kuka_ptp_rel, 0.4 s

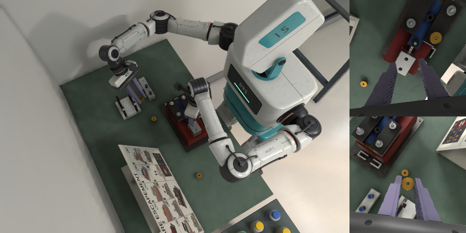R joints 86 49 -70 77 111 -104 -82, 484 -247 1000, -20 41 -89, 90 43 0, 25. L joints 99 5 -82 104 -79 96 -132, 323 -50 991, 1 0 -100, -79 -62 0, 45. Torso joints 337. Base. Camera 632 372 2118, -19 -38 -91, -88 48 -1

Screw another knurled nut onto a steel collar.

R: PTP_REL {A1 -1.65, A2 2.82, A3 0.67, A4 7.80, A5 0.89, A6 1.40, A7 1.91}
R: GRIP(0.4)
L: PTP_REL {A1 -0.08, A2 8.46, A3 -1.46, A4 5.03, A5 -0.02, A6 -1.40, A7 10.70}
SET_torso({t1 1.8})
